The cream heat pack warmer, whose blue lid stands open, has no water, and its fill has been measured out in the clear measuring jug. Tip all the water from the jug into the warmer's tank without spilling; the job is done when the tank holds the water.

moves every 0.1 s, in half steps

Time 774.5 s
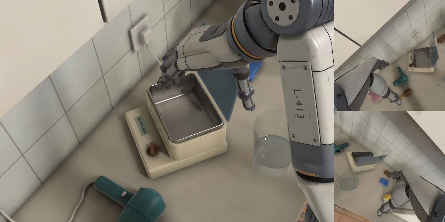C552 R582626410501600500417500556096t515488623i521606624m504606625r487607622l472604602e643630409 L509610343500600499583500444096t515512623i521394624m504394625r487393622l472396602e544613290

hold
Lt507496501i500497499m500499500
Lt537474501i501491496m500491499r500496499
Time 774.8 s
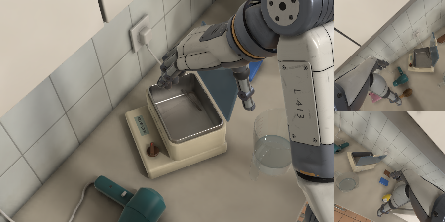C552 R582626410501600500417500556096t515488623i521606624m504606625r487607622l472604602e643630409 L509610343500600499583500444096t517511623i521394624m504394625r487393622l472396602e544613290

Lt557443487i503475486m500478495r499487495l497496497
Lt549419467i505470479m500462483r497472485l494491493
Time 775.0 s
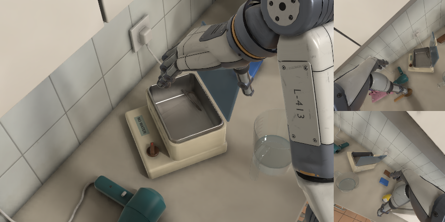C552 R582626410501600500417500556096t515488623i521606624m504606625r487607622l472604602e643630409 L509610343500600499583500444094t540498625i522389622m504388625r487390621l472395602e544613290

Lt509414453i504473478m500465479r496470480l490484486
Lt485440465l491484485
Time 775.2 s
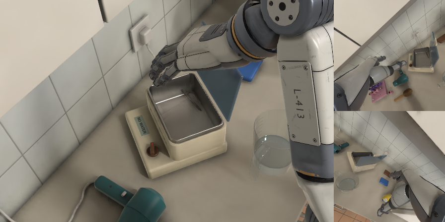C552 R582626410501600500417500556096t515488623i521606624m504606625r487607622l472604602e643630409 L509610343500600499583500444053t579428594i525365607m504355610r485366608l466388597e544613290

Lt480470482i501495495r498491492l495493493
Lt490491495i501499499m501499499l498497497
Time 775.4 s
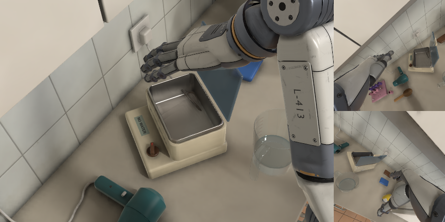C552 R582626410501600500417500556096t515488623i521606624m504606625r487607622l472604602e643630409 L509610343500600499583500444031t563401577i526361602m504348604r483358600l462381590e544613290

Li499518509m501511509r500504504l499498497
Lt502502501i498541510m501536516r502524513l501508505
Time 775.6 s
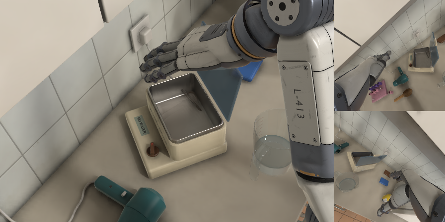C552 R582626410501600500417500556096t515488623i521606624m504606625r487607622l472604602e643630409 L509610343500600499583500444025t559399576i526366607m505351606r483358601l461381590e544613290

Lt502503503i497551501m500555510r503547513l504529510
Lt504504503i498536492m500549497r503549502l506544504
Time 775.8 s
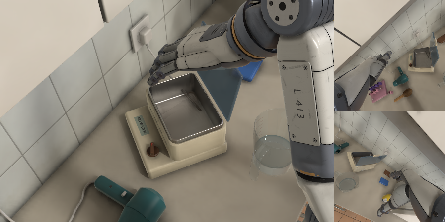C552 R582626410501600500417500556096t515488623i521606624m504606625r487607622l472604602e643630409 L509610343500600499583500444000t561401577i524403613m505386619r485384614l463394598e544613290

Lt504504502m500529492r502535494l505536495
Li500505497r501516494
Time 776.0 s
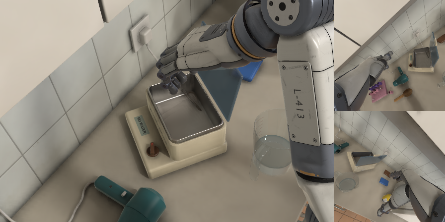C552 R582626410501600500417500556096t515488623i521606624m504606625r487607622l472604602e643630409 L509610343500600499583500444000t563403579i523418606m505412613r487414610l468424596e544613290

Lt501502501i500502499m500504498r500507497
Lr500504498l500503497
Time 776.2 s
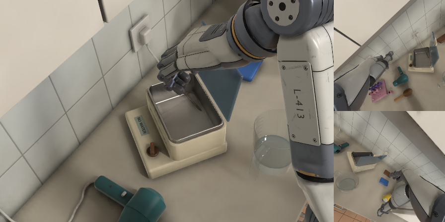C552 R582626410501600500417500556096t515488623i521606624m504606625r487607622l472604602e643630409 L509610343500600499583500444000t564404580i523419605m505415611r487419607l468429593e544613290

L500510504503500499500m500501500
L500524511508498497500
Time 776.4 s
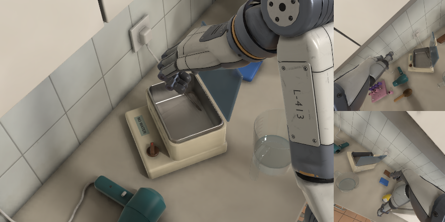C552 R582626410501600500417500556096t515488623i521606624m504606625r487607622l472604602e643630409 L509610343500600500583500444000t564405580i523420605m505415611r487421606l468431591e544614290

L497546518516496493500e467542474
L499568525524494488500e457558457
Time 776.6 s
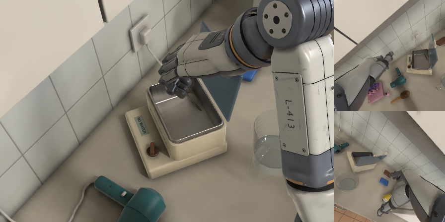C552 R582626410501600500417500556096t515488623i521606624m504606625r487607622l472604602e643630409 L509615346502600506584501445000t564405580i523420605m505416611r487422606l468432591e540619287

L500584528529494486500e454578458
L500590532532494485500e460592465
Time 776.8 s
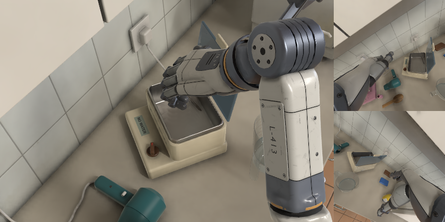C552 R582626410501600500417500556096t515488623i521606624m504606625r487607622l472604602e643630409 L510624349507598517585503448000t564405580i523420605m505416611r487422606l468432591e535627282

L499590534532494485500
L501590530532494485500
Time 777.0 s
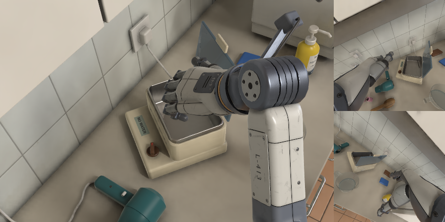C552 R582626410501600500417500556096t515488623i521606624m504606625r487607622l472604602e643630409 L510632353511596526586504449000t564405580i523420605m505416611r487422606l468432591e532638279

L504586527534492485500
L508582524534492485500
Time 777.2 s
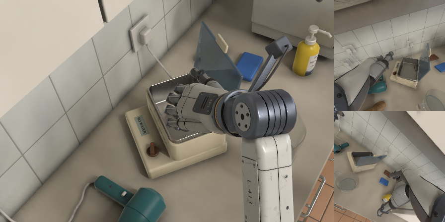C552 R582626410501600500417500556096t515488623i521606624m504606625r487607622l472604602e643630409 L510644357516590541588505453000t564405580i523420605m505416611r487422606l468432591e530649275

L512576520532494485500e505594470
L514576514532494485500
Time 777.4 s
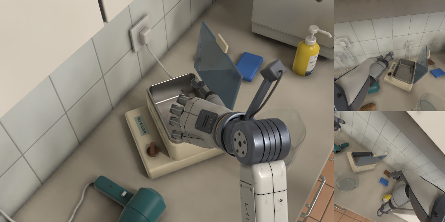C552 R582626410501600500417500556096t515488623i521606624m504606625r487607622l472604602e643630409 L512652360520583552590506456000t564405580i523420605m505416611r487422606l468432591e531659272

L515572512532492485500
L517568511532492485500
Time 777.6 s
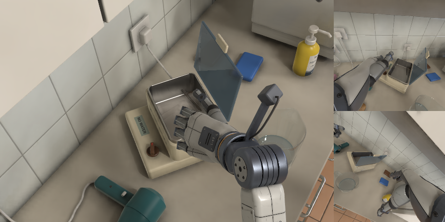C552 R582626410501600500417500556096t515488623i521606624m504606625r487607622l472604602e643630409 L513659362523574563591506460000t564405580i523420605m505416611r487422606l468432591e533669268

L520562510532494485500
L520562508532494485500
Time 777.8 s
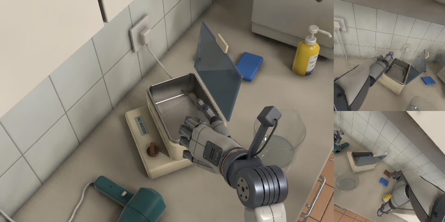C552 R582626410501600500417500556096t515488623i521606624m504606625r487607622l472604602e643630409 L515664363525567570592505462000t564405580i523420605m505416611r487422606l468432591e536677264

L519560505534492485500
L522560504534492485500
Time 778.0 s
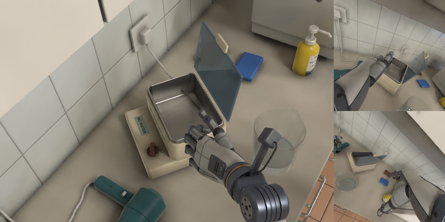C552 R582626410501600500417500556096t515488623i521606624m504606625r487607622l472604602e643630409 L518672364527554580594505466000t564405580i523420605m505416611r487422606l468432591e541685260

L522558504532494485500
L523556502532494485500
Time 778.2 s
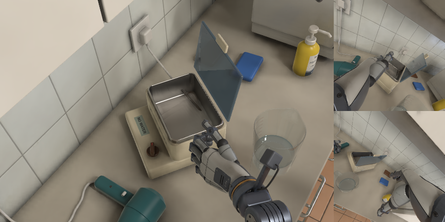C552 R582626410501600500417500556096t515488623i521606624m504606625r487607622l472604602e643630409 L520677364527544585595504468000t564405580i523420605m505416611r487422606l468432591e547692257

L523556502532492485500
L522556504534492485500
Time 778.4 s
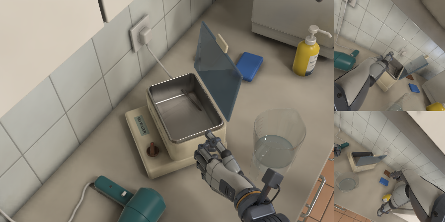C552 R582626410501600500417500556096t515488623i521606624m504606625r487607622l472604602e643630409 L523684365527529592596501472000t564405580i523420605m505416611r487422606l468432591e554699255

L522556504534494485500
L525558503532492485500
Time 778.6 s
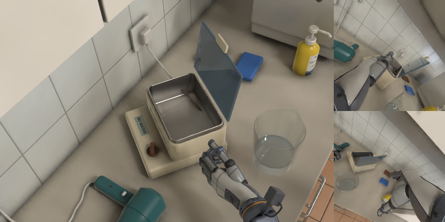C552 R582626410501600500417500556096t515488623i521606624m504606625r487607622l472604602e643630409 L525689366526515595597499474000t564405580i523420605m505416611r487422606l468432591e562705254

L522554504529492486500
L519550505529494488500
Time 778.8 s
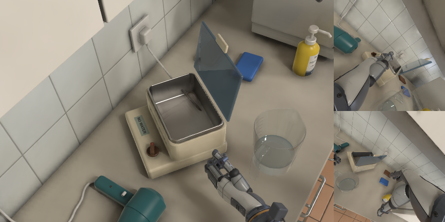C552 R582626410501600500417500556096t515488623i521606624m504606625r487607622l472604602e643630409 L528695366523503597597497477000t564405580i523420605m505416611r487422606l468432591e570710255

L516540504523496490500
L510528502516496493500
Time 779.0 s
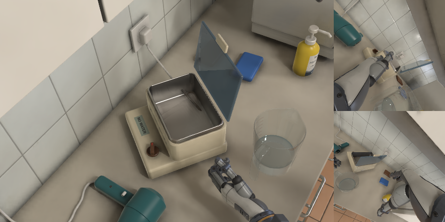C552 R582626410501600500417500556096t515488623i521606624m504606625r487607622l472604602e643630409 L529699366521493597597495478000t564405580i523420605m505416611r487422606l468432591e574711256

L506516502509498495500
hold
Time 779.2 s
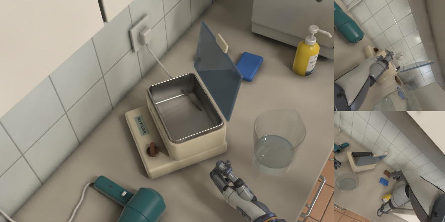C552 R582626410501600500417500556096t515488623i521606624m504606625r487607622l472604602e643630409 L530701367520489597598494479000t564405580i523420605m505416611r487422606l468432591e576712256

hold
hold
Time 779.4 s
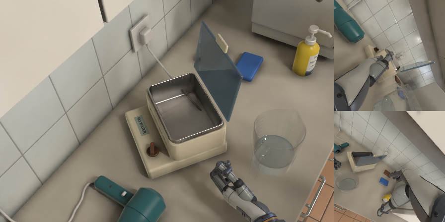C552 R582626410501600500417500556096t515488623i521606624m504606625r487607622l472604602e643630409 L530701367520488597598493479000t564405580i523420605m505416611r487422606l468432591e576712256

hold
hold
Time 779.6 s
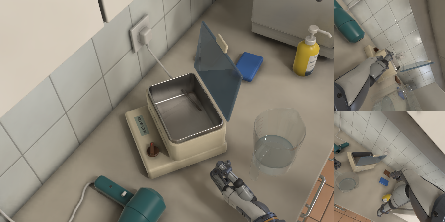C552 R582626410501600500417500556096t515488623i521606624m504606625r487607622l472604602e643630409 L530701367520488597598493479000t564405580i523420605m505416611r487422606l468432591e576712256

L499498502
hold
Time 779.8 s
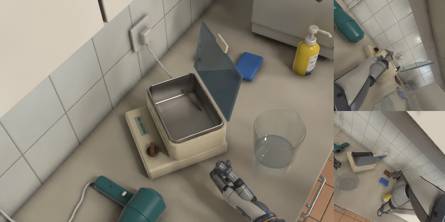C552 R582626410501600500417500556096t515488623i521606624m504606625r487607622l472604602e643630409 L530701367520488597598494479000t564405580i523420605m505416611r487422606l468432591e576712256

hold
L501500503
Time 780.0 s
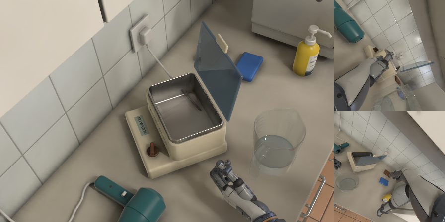C552 R582626410501600500417500556096t515488623i521606624m504606625r487607622l472604602e643630409 L530700367520489597598494479000t564405580i523420605m505416611r487422606l468432591e576712256

L510500513
L520500525
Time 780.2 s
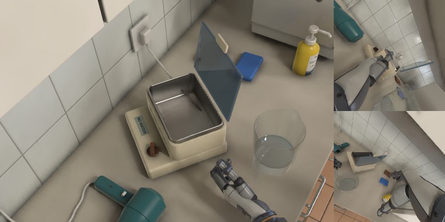C552 R582626410501600500417500556096t515488623i521606624m504606625r487607622l472604602e643630409 L530700367520488597598494479000t564405580i523420605m505416611r487422606l468432591e577712258

L527500534
L533500537
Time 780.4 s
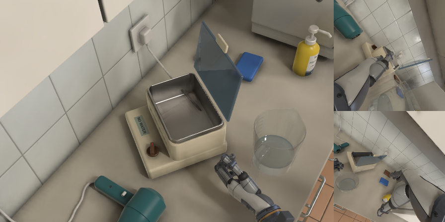C552 R582626410501600500417500556096t515488623i521606624m504606625r487607622l472604602e643630409 L534700372520488597598494479000t564405580i523420605m505416611r487422606l468432591e580714262

L533502537
L530504533
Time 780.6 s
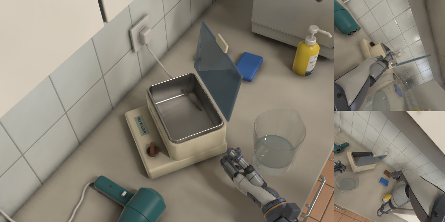C552 R582626410501600500417500556096t515488623i521606624m504606625r487607622l472604602e643630409 L537700376520488597598494479000t564405580i523420605m505416611r487422606l468432591e584715266

L527502524
L520500514
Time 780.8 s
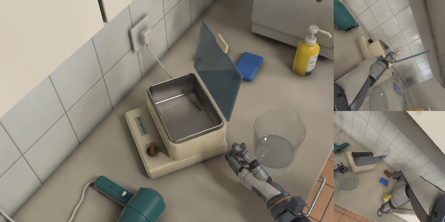C552 R582626410501600500417500556096t515488623i521606624m504606625r487607622l472604602e643630409 L540701378520489597598494479000t564405580i523420605m505416611r487422606l468432591e587716269

L510498506
L504500501
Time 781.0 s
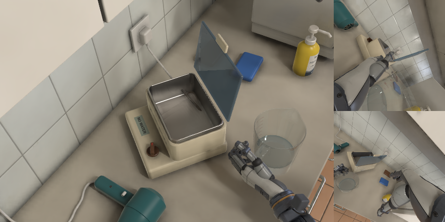C552 R582626410501600500417500556096t515488623i521606624m504606625r487607622l472604602e643630409 L542701379520488597598494479000t564405580i523420605m505416611r487422606l468432591e588716270

hold
hold
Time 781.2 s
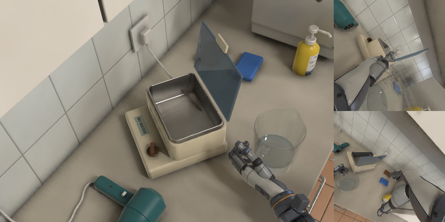C552 R582626410501600500417500556096t515488623i521606624m504606625r487607622l472604602e643630409 L542701379520488597598494479000t564405580i523420605m505416611r487422606l468432591e588716269

Lt501500499
hold
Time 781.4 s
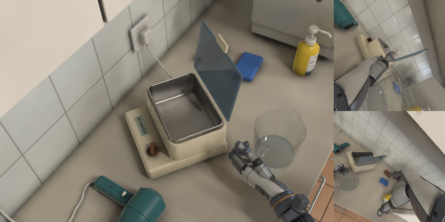C552 R582626410501600500417500556096t515488623i521606624m504606625r487607622l472604602e643630409 L542701379520488597597494479000t564405580i523420605m505416611r487422606l468432591e588716269

L502502501
hold
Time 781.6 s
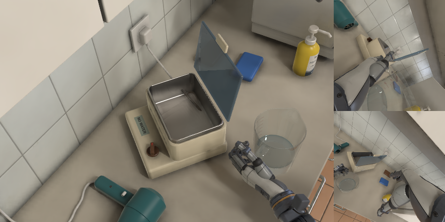C552 R582626410501600500417500556096t515488623i521606624m504606625r487607622l472604602e643630409 L542701379521488597597494479000t565405579i523420605m505416611r487422606l468432591e588716269

Lt500499500
hold
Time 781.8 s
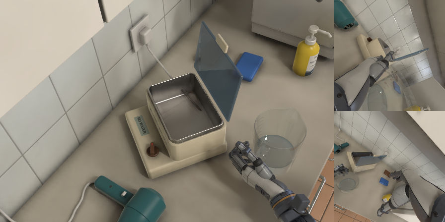C552 R582626410501600500417500556096t515488623i521606624m504606625r487607622l472604602e643630409 L542701379521489597597494479000t565405579i523420605m505416611r487422606l468432591e588716269

hold
Lt498500500i500513493m500514492r501513492l502511493
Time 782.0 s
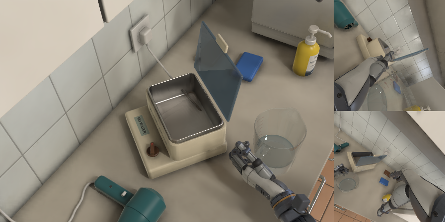C552 R582626410501600500417500556096t515488623i521606624m504606625r487607622l472604602e643630409 L542701379520489597598494479000t566404579i523420605m505416611r487422606l468432591e588716269

hold
Li500512492m500514492r500513492l502510493
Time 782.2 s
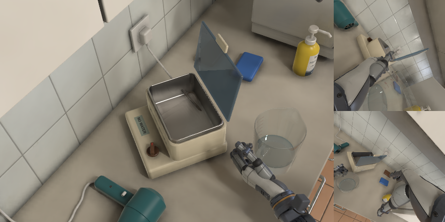C552 R582626410501600500417500556096t515488623i521606624m504606625r487607622l472604602e643630409 L542701379520489597597493479000t564404579i523430599m505427605r488432600l470440585e588716269

Li499510491m500512490r500511490l501508492
Li499509490m500510490r500509490l501507491
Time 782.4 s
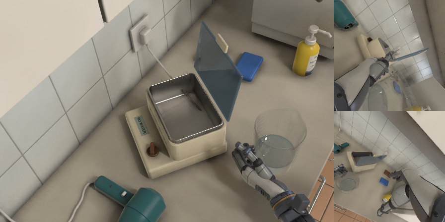C552 R582626410501600500417500556096t515488623i521606624m504606625r487607622l472604602e643630409 L542701379520489597597493479000t564404579i522436595m505434600r487439595l470445581e588716269

Li500507490m500508489r501508489l500505491
Li500506490m500507489r500506489l500504491
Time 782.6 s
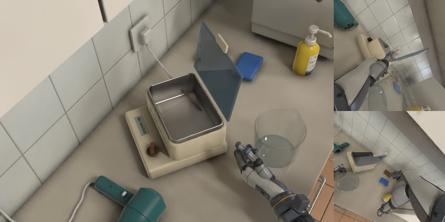C552 R582626410501600500417500556096t515488623i521606624m504606625r487607622l472604602e643630409 L542701379521489597597493479000t564404579i522442587m505440592r488444587l471449575e588716269

Li500506490m500507489r500506489l500504491
Li500506489m500507488r500506489l500504491
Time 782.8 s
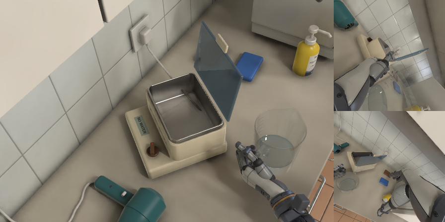C552 R582626410501600500417500556096t515488623i521606624m504606625r487607622l472604602e643630409 L542701379521488597597494479000t564404579i522445581m505445585r488448580l471452569e588716269

Li500506489m500506488r500506488l500499502
Li500503493m500504492r500503493l500500501
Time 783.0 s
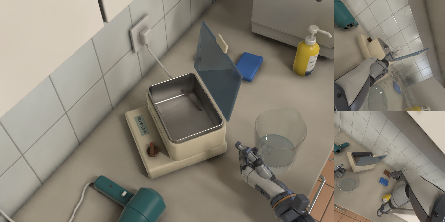C552 R582626410501600500417500556096t515488623i521606624m504606625r487607622l472604602e643630409 L542701379521489597597494479000t564404579i522449573m505449577r488453572l471453566e588716269

Li501500500m501500500r500499500l500499500
Lt498499500i501500500m500500499r500499500l500500499
